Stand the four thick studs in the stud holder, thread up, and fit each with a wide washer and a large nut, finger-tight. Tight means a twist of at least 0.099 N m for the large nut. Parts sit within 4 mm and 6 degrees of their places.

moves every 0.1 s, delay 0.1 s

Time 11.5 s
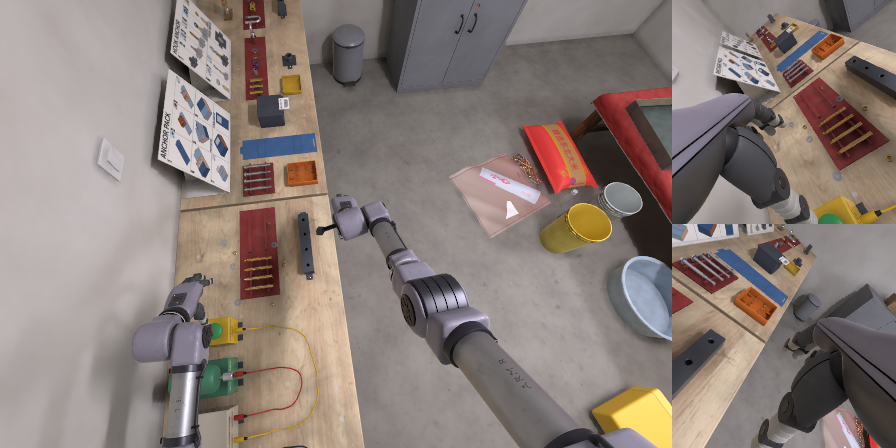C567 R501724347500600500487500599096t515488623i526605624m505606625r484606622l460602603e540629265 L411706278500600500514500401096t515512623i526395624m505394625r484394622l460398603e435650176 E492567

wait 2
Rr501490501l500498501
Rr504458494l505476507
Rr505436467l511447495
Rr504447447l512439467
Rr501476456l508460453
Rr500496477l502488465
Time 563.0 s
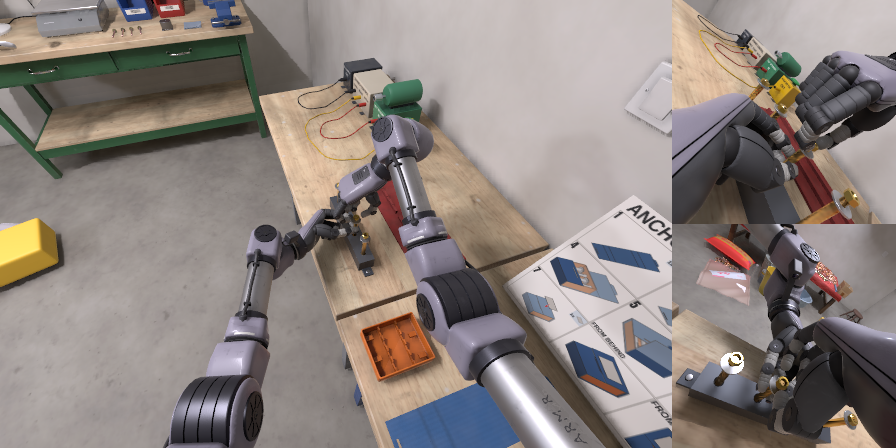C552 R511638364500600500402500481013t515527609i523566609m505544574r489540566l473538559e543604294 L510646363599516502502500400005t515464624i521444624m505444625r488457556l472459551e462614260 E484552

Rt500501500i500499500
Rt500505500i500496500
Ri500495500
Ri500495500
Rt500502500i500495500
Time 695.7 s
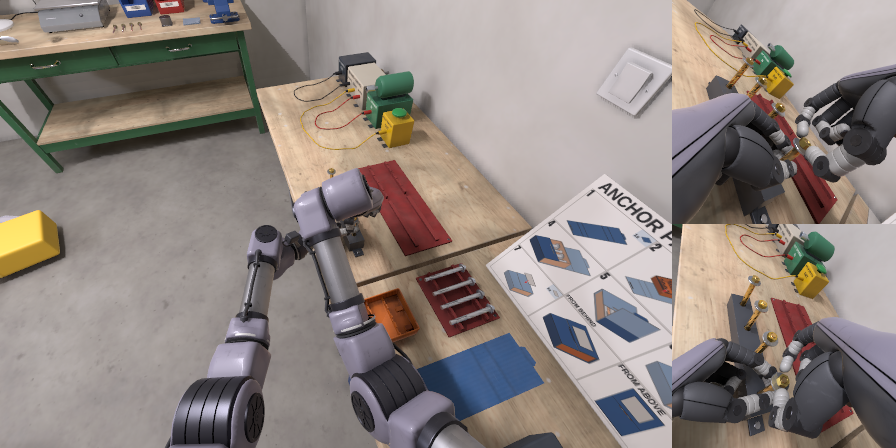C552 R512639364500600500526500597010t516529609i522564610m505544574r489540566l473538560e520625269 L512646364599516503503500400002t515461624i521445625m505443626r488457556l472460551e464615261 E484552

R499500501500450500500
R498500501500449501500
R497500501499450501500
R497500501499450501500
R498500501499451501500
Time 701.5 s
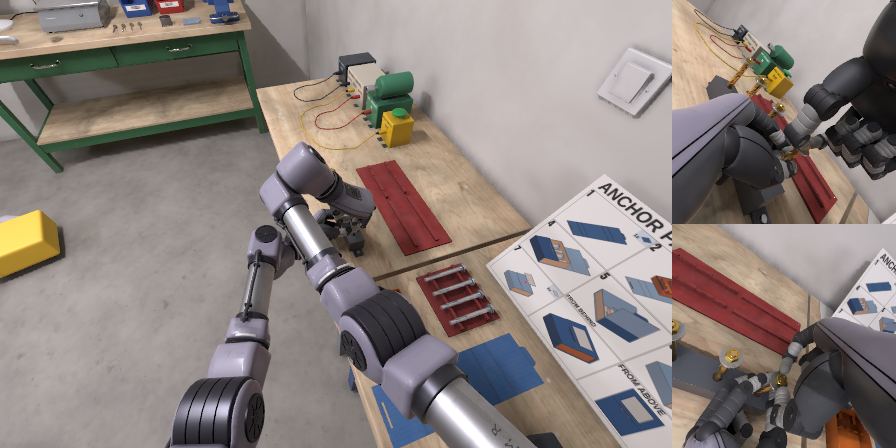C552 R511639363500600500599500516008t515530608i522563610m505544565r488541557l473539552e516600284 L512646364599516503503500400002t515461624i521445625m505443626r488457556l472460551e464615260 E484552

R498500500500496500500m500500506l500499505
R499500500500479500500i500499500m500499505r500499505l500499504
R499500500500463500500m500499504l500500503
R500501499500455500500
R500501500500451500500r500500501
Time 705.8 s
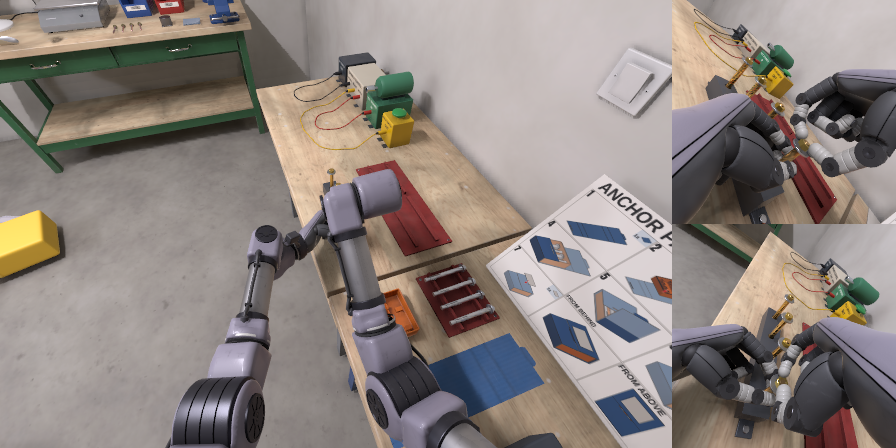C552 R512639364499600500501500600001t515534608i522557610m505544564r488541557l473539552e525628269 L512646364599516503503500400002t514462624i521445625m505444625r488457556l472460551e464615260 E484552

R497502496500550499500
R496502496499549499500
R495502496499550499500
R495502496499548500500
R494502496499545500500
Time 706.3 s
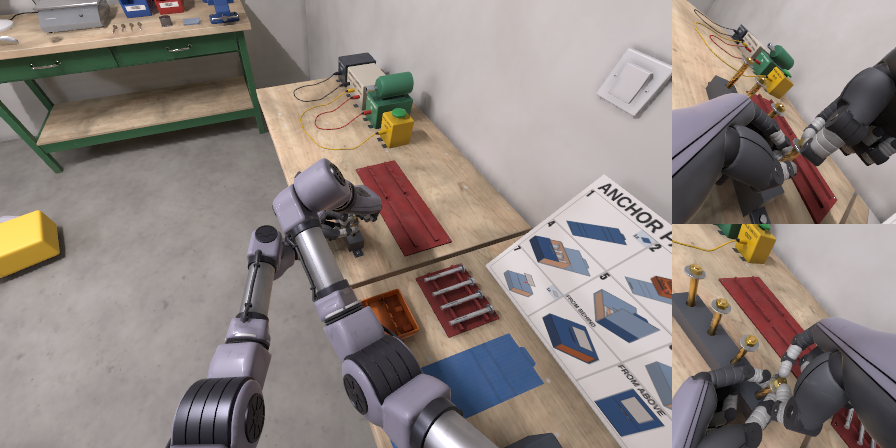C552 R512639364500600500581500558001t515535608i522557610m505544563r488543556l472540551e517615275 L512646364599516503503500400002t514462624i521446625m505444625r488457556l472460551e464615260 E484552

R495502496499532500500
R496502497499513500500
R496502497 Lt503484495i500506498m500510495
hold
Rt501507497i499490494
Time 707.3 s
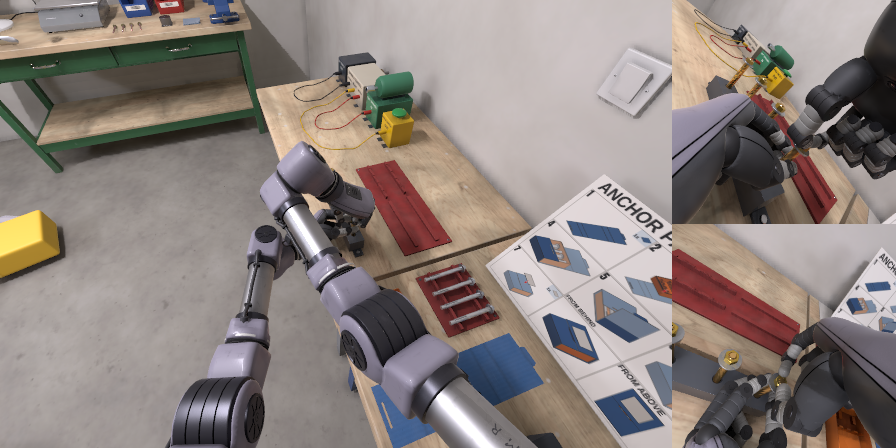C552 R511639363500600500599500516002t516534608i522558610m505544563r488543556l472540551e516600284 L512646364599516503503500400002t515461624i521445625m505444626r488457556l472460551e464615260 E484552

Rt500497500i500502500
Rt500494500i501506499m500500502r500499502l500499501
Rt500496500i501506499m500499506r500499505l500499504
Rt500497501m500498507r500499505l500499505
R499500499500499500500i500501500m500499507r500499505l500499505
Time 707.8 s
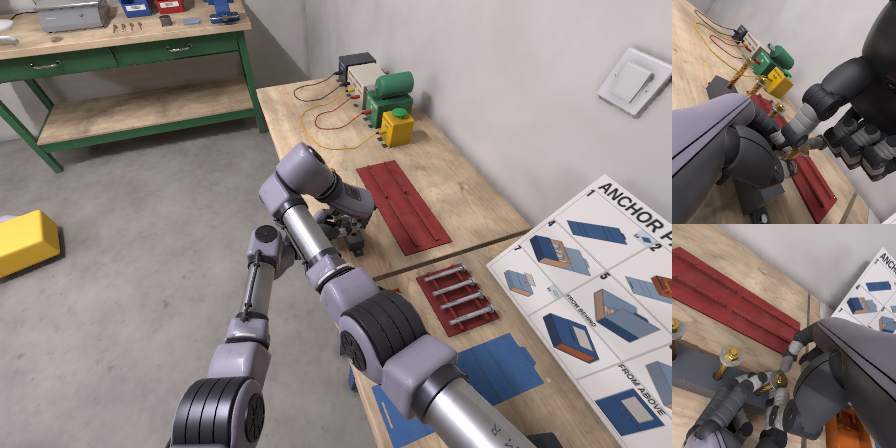C552 R511639363500600500599500516010t516529608i523565609m505544567r488542559l473539553e516600284 L512646364599516503503500400002t515461624i521445625m505443626r488457556l472460551e464615261 E484552

R499500500500486500500i500499500m500500505r500499505l500499504
R499500501500468500500r500499504l500499504
R499501500500457500500m500501502r500499503
R500501500500453500500r500499502 Li500508497m500512494
R500500500501452500500
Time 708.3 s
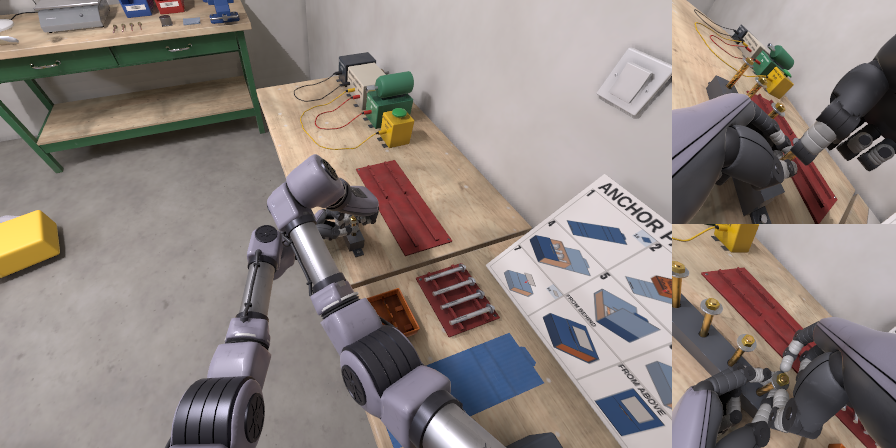C552 R511639363500600499579500561011t516528609i522564609m505543573r489541565l473538559e517614276 L512646364599516503503500400002t515461624i521445625m505443626r488457556l472460551e464615261 E484552

R499500501501451500500
R499500501500451500500
R500500501500451500500
R499501501500451500500 Lt501486494m500512493
R498501502500451501500
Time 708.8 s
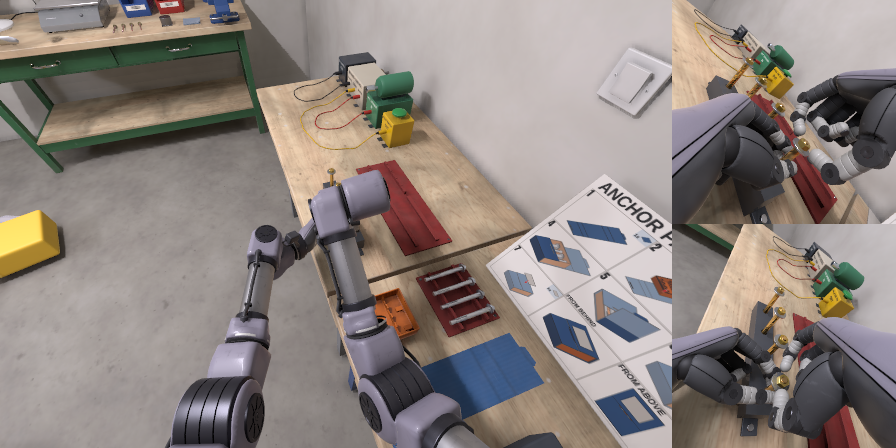C552 R512639364501600500498500600011t516528609i522564609m505544574r489540566l473538560e523628269 L512646364599516503503500400002t515461624i521445625m505443626r488457556l472460551e464615261 E484552

R498500502500450501500
R498499502500450501500
R497500501499450501500
R496500501499449501500
R497500500499451501500
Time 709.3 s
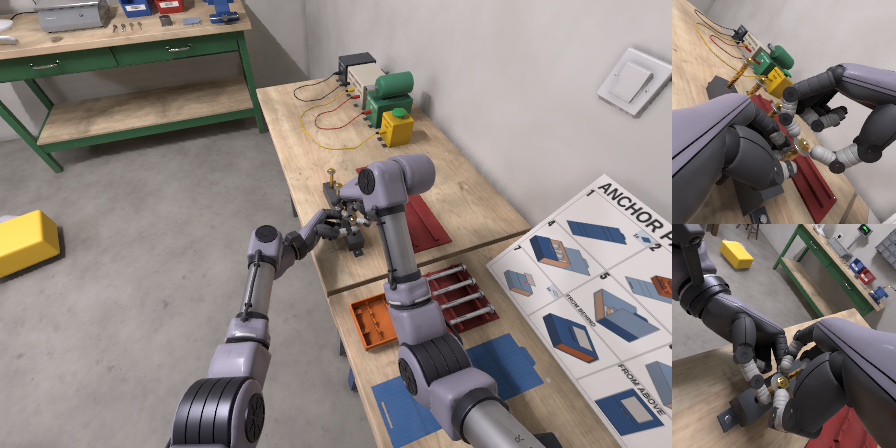C552 R511639365501600501418500558011t516528609i522564609m505544574r489540566l473538560e539626279 L512646364599516503503500400002t514461624i521445625m505444625r488457556l472460551e464615261 E484552

R497500500498450500500
R497499500498462501500
R498498499499481501500
hold
hold
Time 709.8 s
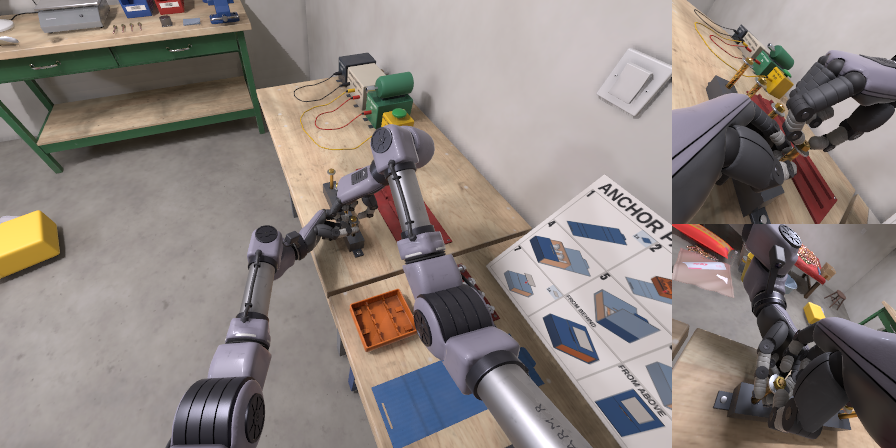C552 R511639365500600500400500498011t516528609i522564609m505544574r489540566l473538560e544610292 L512646364599515503503500400002t514461624i521445625m505444625r488457556l472460551e464615260 E484552

hold
Rt500503500i500497500 Lt504477490i499512494m500516491
Rt500505500i500495500 Lt505470485i499515492m500519489
Lt505469485
Rt500503500i500495500 Li499515493m500519489
Rt500502500i500495500
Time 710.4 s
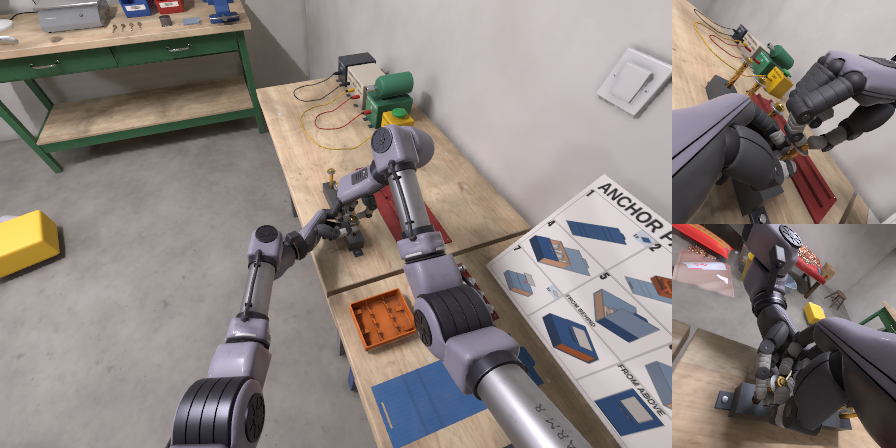C552 R511639365500600500400500498005t516532609i522560609m505544574r489540566l473538560e544610292 L512646364599515503503500400000t515460623i521446624m505444625r488457556l472460551e464615260 E484552

Rt500497500i500495500
Ri500495500
Rt501507496i500494496m500500499r500500499l500500499
Rt502515493i499489492m500500497r500500497l500500497
Rt502518491i499486489
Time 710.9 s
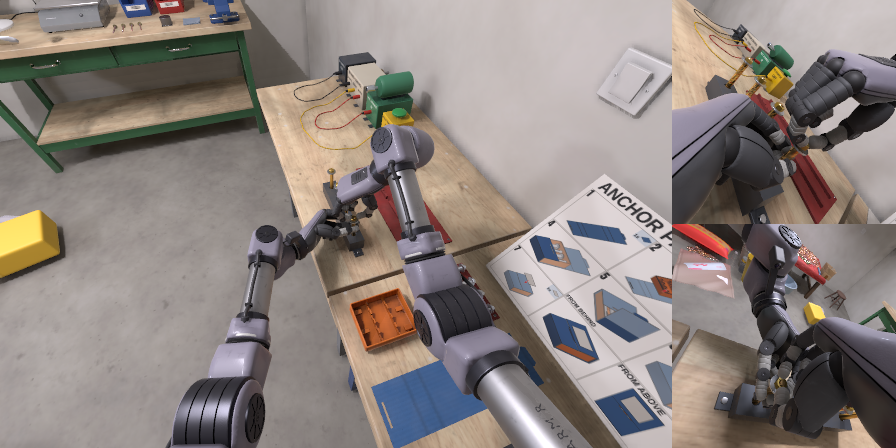C552 R510639365500600500400500498003t516531608i522555610m505544574r489540566l473538559e544610292 L512646364599516503503500400000t515460624i521446624m505444625r488457556l472460551e464615260 E484552

R498501500500506501500t501512495i499489492m500500497r500500497
R498501500500517500500t501509496i499490494m500500497r500500497l500500498
R499501499500525500500t501510496i499490493m500500497l500500498
R499500499500528500500t502513494i499488491m500500497r500500497l500500498
R499500499500528500500t502515493i499486490m500500497r500501497l500500498
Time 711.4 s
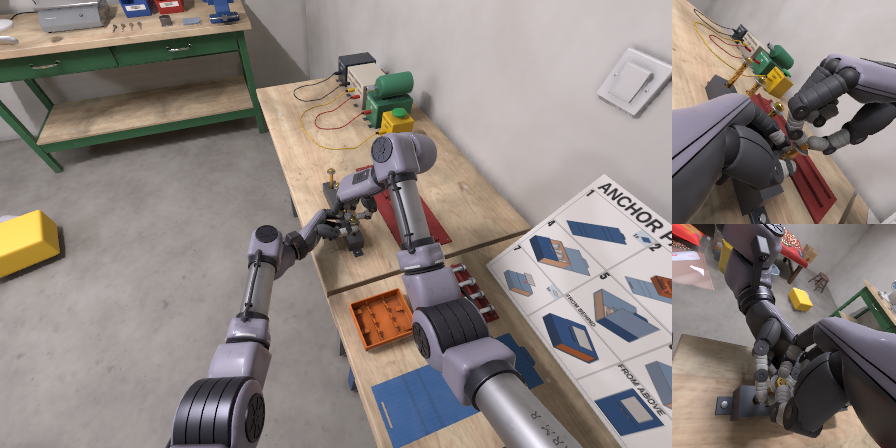C552 R511639365500600500402500520002t515533608i522556610m505544569r489540561l473538555e544617288 L512646364599516503503500400000t515459623i521446624m505444625r488457556l472460551e464615261 E484552

R499501499500528500500t503517491i499484488m500500497l500501498
R499501499500528500500t503519490i499482487m500500497r500501497l500501498
R499501498500527500500t503519489i498482486m500500497r500501498l500501498
R500501498500528500500m500501498l500501498
R500501498500528500500r500501499
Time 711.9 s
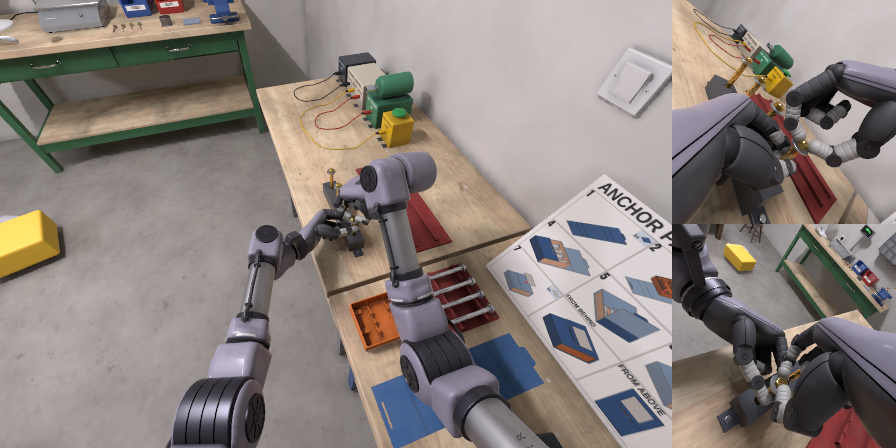C552 R511639365500600500426500567001t515534608i522556610m505544564r488541557l473539553e539626279 L512646364599515503503500400000t515460624i521446624m505444625r488457556l472460551e464615260 E484552

R500501498500527500500
R499501497500527499500
R499502497500528499500
R499502497500528500500
R499502496500527500500
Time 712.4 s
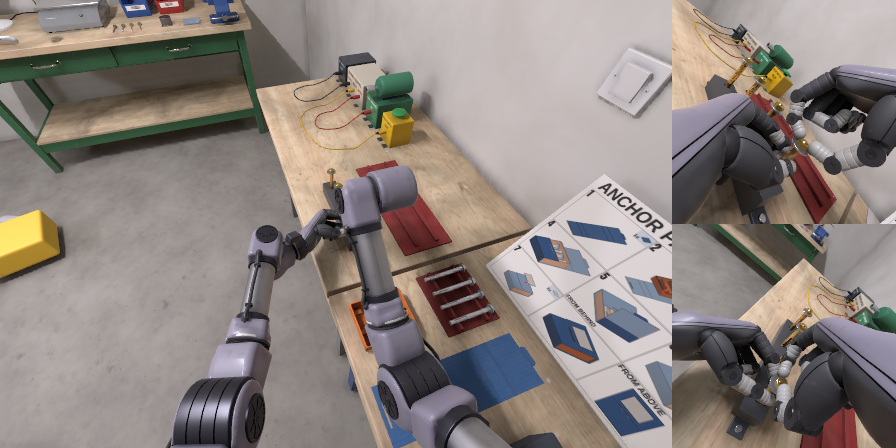C552 R512639365500600501470499596001t515534608i522556610m505545563r488542556l472539551e530629272 L512646364599515503503500400000t515460624i521446624m505444625r488457556l472460551e464615260 E484552

R498502496499528499500
R498502497499528499500
R498502497499528499500
R498502496499527500500
R498502496499528500500
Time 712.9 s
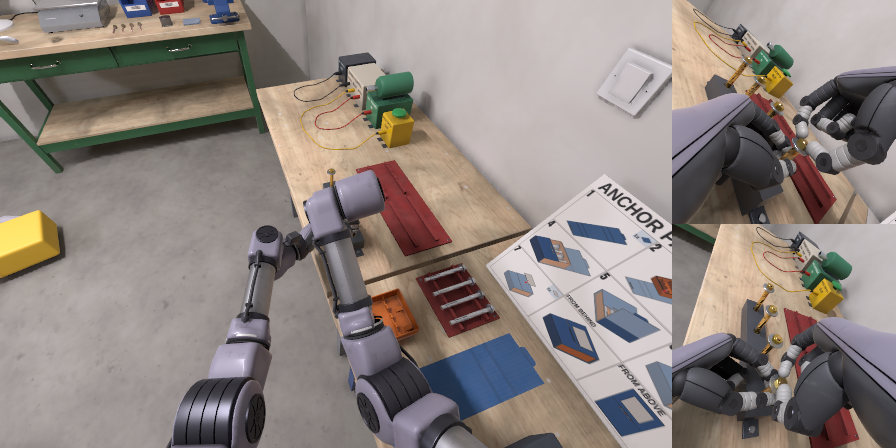C552 R512639364500600501523499597001t515535608i522557610m505545563r488542556l472539551e522626269 L512646364599515503503500400000t514460624i521446624m505444625r488457556l472460551e464615260 E484552

R497502496499528499500
R497502496499527499500
R497502496499527500500
R497502496499527500500
R497502496499521500500
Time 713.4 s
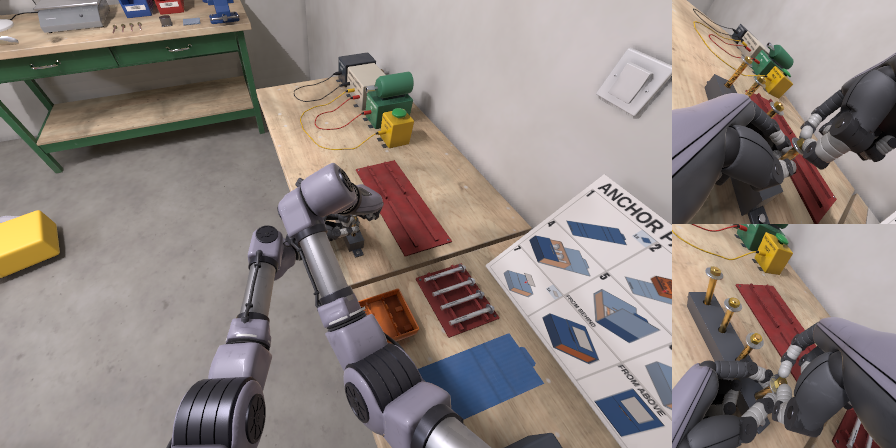C552 R512639364500600501569499573001t515535608i522557610m505545563r488542556l472539551e518620272 L512646364599515503503500400000t514460624i521447624m505445625r488457556l472460551e464615260 E484552

R497502497499511500500
hold
hold
Rt504514493i499485490l500501500 Lt504477490i499511496m500515492
Rt501505498i499494497 Lt501492498i500504499m500505498
Rt500499500i500501500l500499500 Lt500501500i500499500m500499500
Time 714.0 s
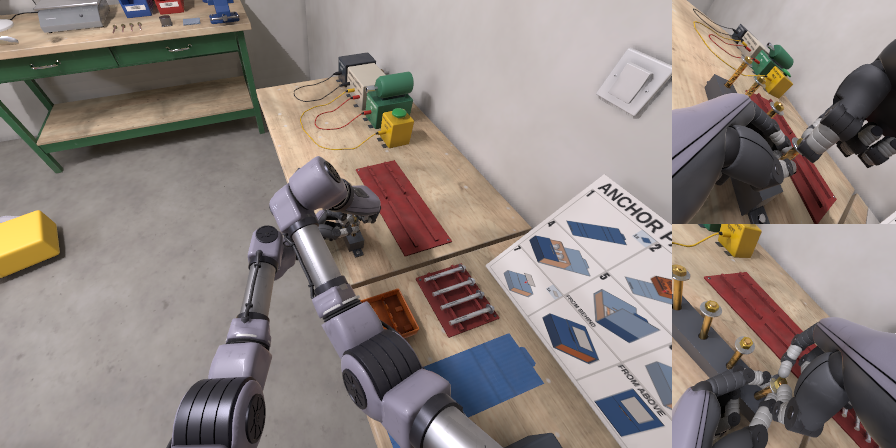C552 R512639364500600501582499557001t515535608i522557610m505545563r488542556l472540551e517616275 L512646364599515503503500400000t514460624i521446624m505444625r488457556l472460551e464615260 E484552

Rl500499500
R498502497t500498500i500501500 Li500500499m500500499
Ri500501500 Lt500499499i500501499m500500499
Rt500496500i500502500 Lt500500499i500499499m500499499
Rt500494500i500507499m500499503r500499503l500499502 L499500499t501505499i501495499m500495499r500501503l500501502
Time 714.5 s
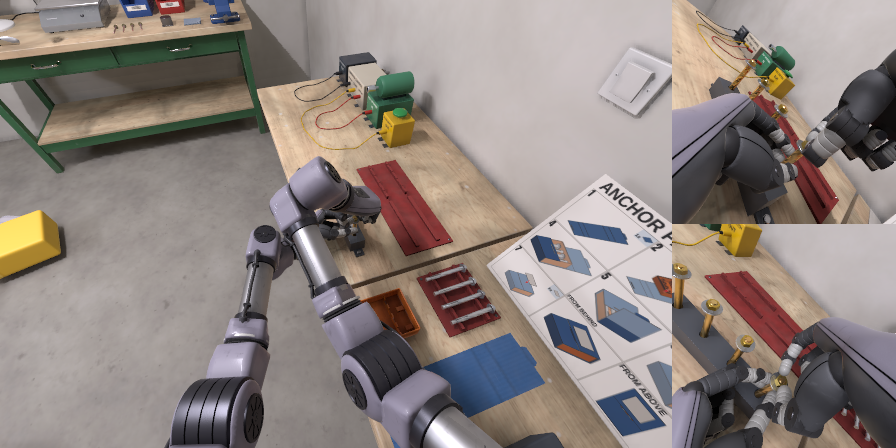C552 R511637364500600501582499557004t514533608i522560610m505545563r488542556l472539551e515614276 L510644365599516502502500400008t514464624i521442625m505441626r488457556l472460551e462613262 E484552

Rt501492501i501510499m500499507r500499505l500499505 Lt501506499i501493500m500494499r500502506l501502505
Rt501495501i501509499m500498508r500499505l500499506 Lt501506500i501493501m500496500r500503507l501502506
Ri500503500m500500506r500499506l500499505 Lt500502501i500497501r500502506l500501505
Ri500499500m500500504r500499505l500500504 Li500501501r500501504l500500504
R500500500500497500500m500500503r500499504l500500502 Lr500500503
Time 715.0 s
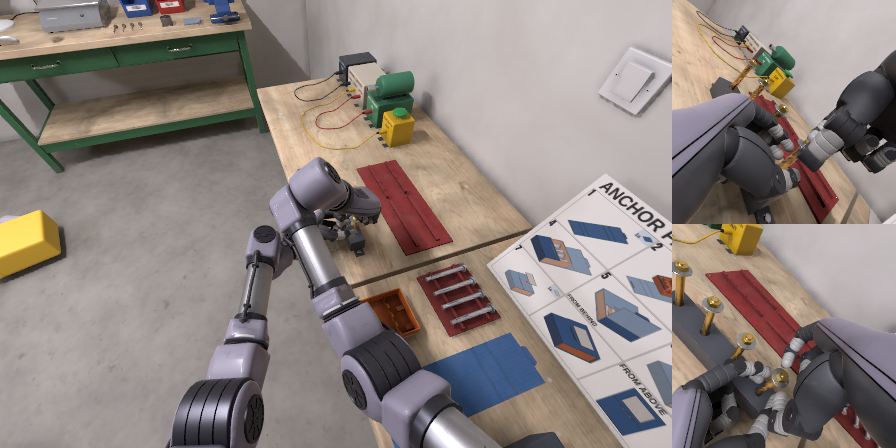C552 R511638364500600500582500557016t515526609i523569609m505543571r489541563l473538557e515614276 L510644365599516502502500400020t515470624i522435625m505436625r489460564l473462557e462614262 E484552

R500500501500482500500m500500502
R501500501500466500500
R502500501500459500500
R502500501500458500500l500500501
R502499501500459500500
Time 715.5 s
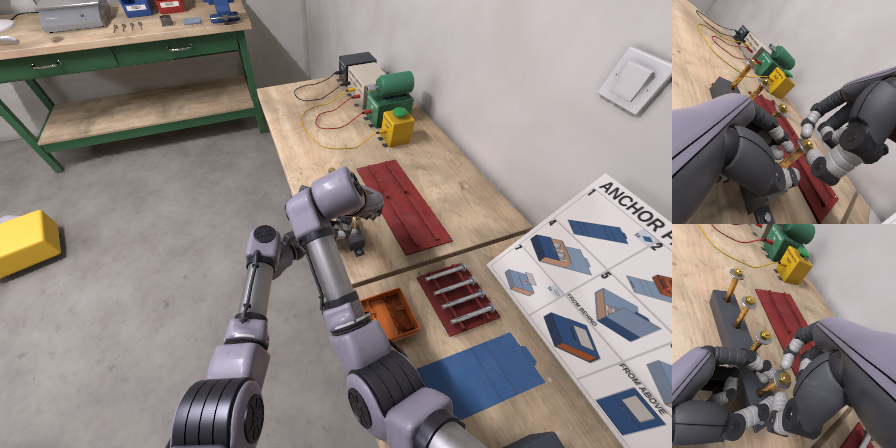C552 R511638365500600500545500589015t515525609i523568609m505543574r489540566l473538559e517622271 L510644365599516502502500400018t515470625i522437626m505436625r489460566l473462559e462614262 E484552

R503499501500458500500
R503499501500457500500
R502499501500458501500
R502499501500458501500
R502499501500458501500
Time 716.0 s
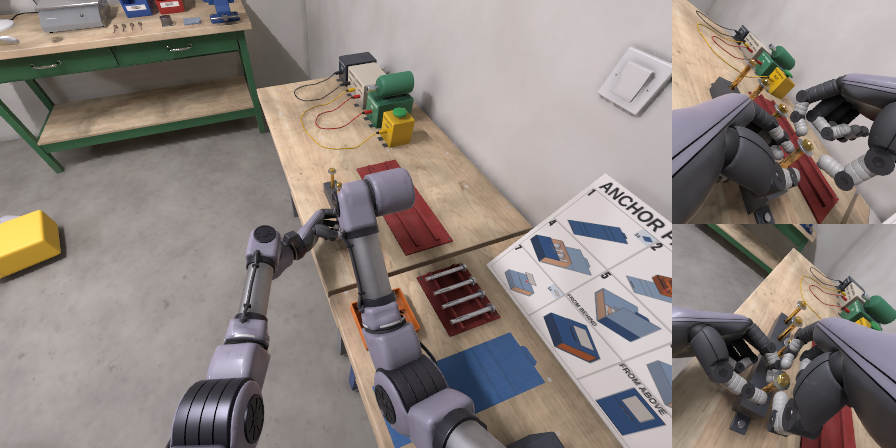C552 R512638365500600500467500595015t515526609i523568609m505543574r489540566l473538560e528628272 L510644365599516502502500400018t515470625i522437626m505436625r489460566l473462559e462614262 E484552

R502499502500458500500
R501499502499458500500
R501499502499458501500
R501499502499461501500
R501499501499476501500
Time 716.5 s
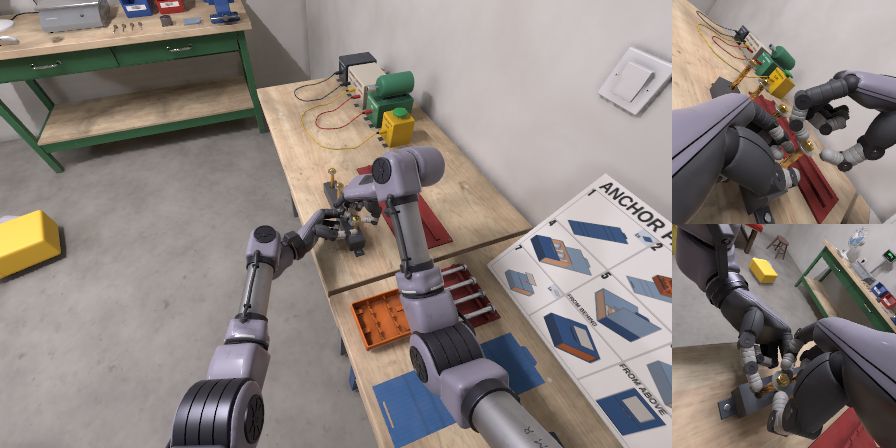C552 R513637366500600501410500543015t515526609i523568609m505543574r489540566l473538560e543622284 L510644365599516502502500400018t515470625i522437626m505436625r489460566l473462559e462614262 E484552

hold
hold
hold
hold
hold
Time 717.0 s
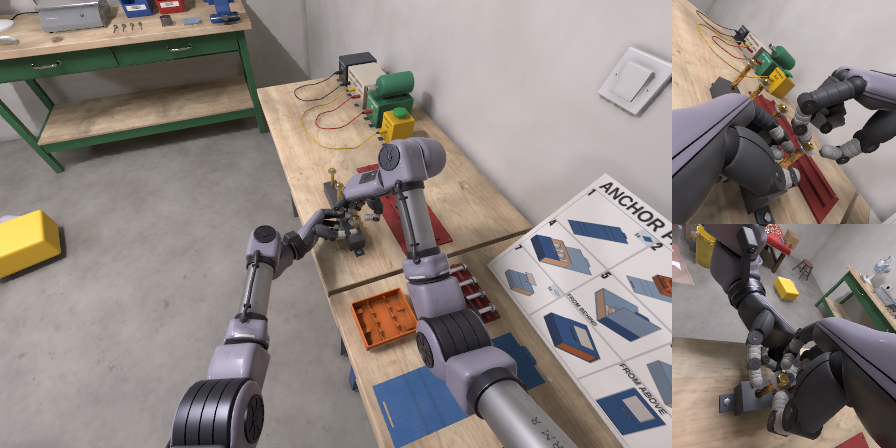C552 R513637366500600500405499530015t515526609i523568609m505543574r489540566l473538560e545618288 L510644365599516502502500400018t515470625i522437626m505436625r489460566l473462559e462614262 E484552

R501500500
R502500501
hold
hold
hold
Lt500498500i500503500m500501500
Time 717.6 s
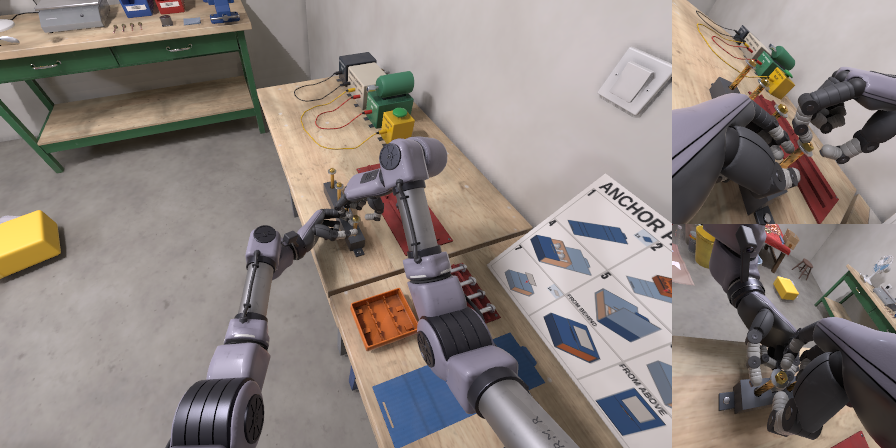C552 R514637366499600500405499530015t515526609i523568609m505543574r489540566l473538560e545618288 L510644365599516502502500400018t515470625i522437626m505436625r489460566l473462559e462614262 E484552

Lt500494500i499506500m500504500
L501500500
Lt500495500i499506500m500504501
Lt500495500i499506500m500505501
Lt500499500i500501499m500505500
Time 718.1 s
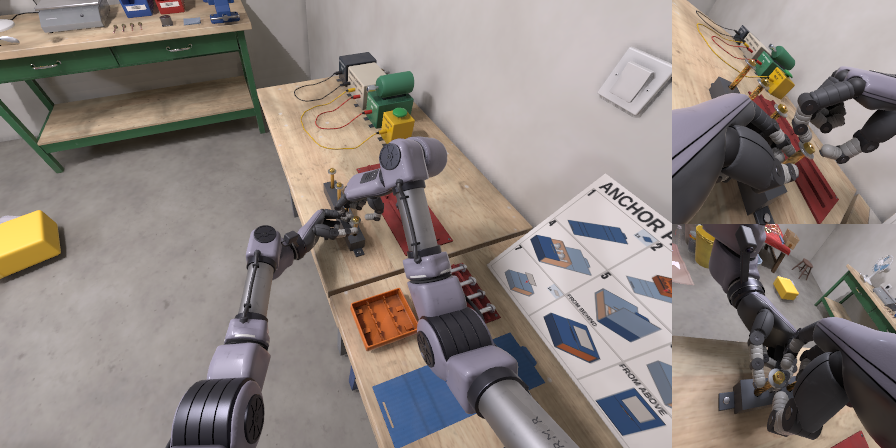C552 R514637366500600500405499530015t515526609i523568609m505543574r489540566l473538560e545618288 L510644365599516502502500400008t515465625i521442626m505440626r489460566l473462559e462614262 E484552

Li500501499m500506500
Lt501493498i499507498m500503498
L501501500t502485495i499510497m500505496r500500498l500500498
Lt502479492i499513496m500508495r500500497
Lt502479492m500509496l500500497
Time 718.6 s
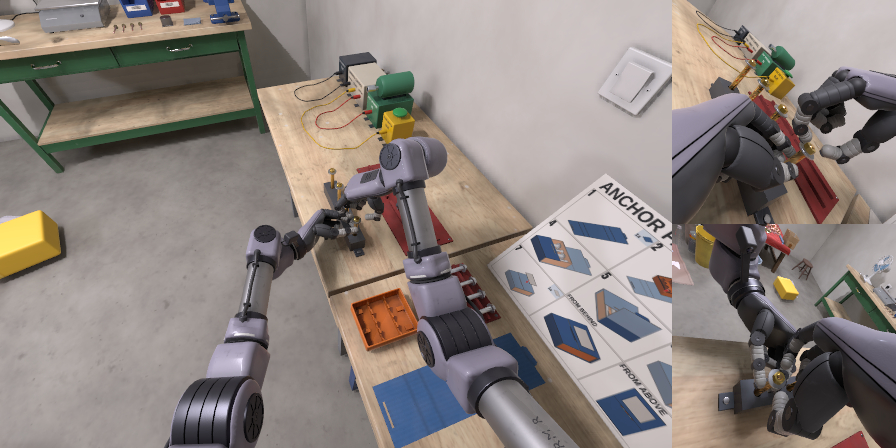C552 R514637366500600500405499530015t515526609i523568609m505543574r489540566l473538560e545618288 L510644366599516502502500400005t515464625i521444626m505443625r489460565l473462558e462613262 E484552

Li499513495r500500497
Lr500500497l500500498
Lm500508496l500500498
Lr500500497l500500498
hold
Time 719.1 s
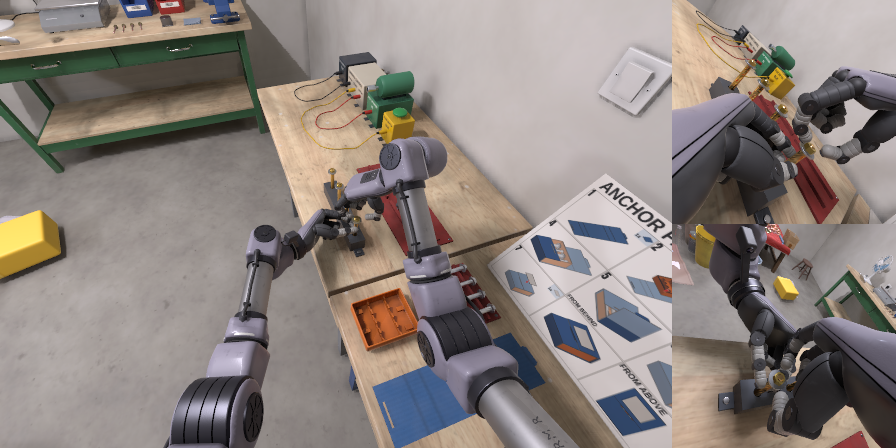C552 R514637366500600500405499530015t515526609i523568609m505543574r489540566l473538560e545618288 L510644366599516502502500400004t515463625i521444626m505444625r489460561l473462555e462613262 E484552

Lr500499497l500499498
L501500499
L502501500
L503501500r500499498l500499498
hold
